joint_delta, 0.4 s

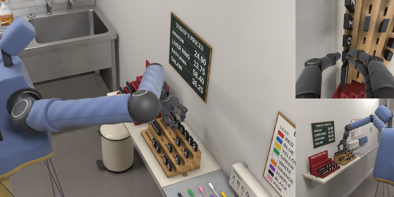R joints 124 49 -124 119 -65 -8 -19, 781 -303 152, 41 -3 -91, -91 7 -42, 22, tips 0 -23 177, 15 21 178, -15 21 178. Torso joints 645. Base. Camera -111 -1680 1449, 38 72 -58, 89 -46 1

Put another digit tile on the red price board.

R497500500500502497500494t500505500i500496500m500496500 B500500500
